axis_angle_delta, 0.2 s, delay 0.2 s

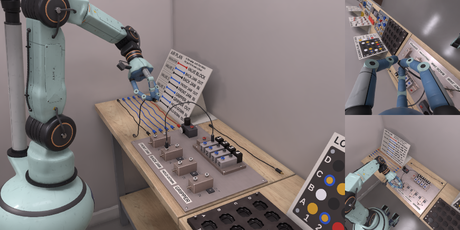R 293 -98 299, -9 -76 -65, 8 64 -76, 13, tips 0 -20 147, 3 1 144, -19 9 150. Camera -279 -1015 755, 53 73 -44, 81 -59 -2

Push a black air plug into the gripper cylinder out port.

position: 0.7 3.7 4.0; rotation: 0.02 -0.01 1.00 1.8; gripper: 0.1; thumb: 0.0 0.0 0.0; index: -0.8 0.1 -0.4; middle: 0.9 -0.3 -0.3
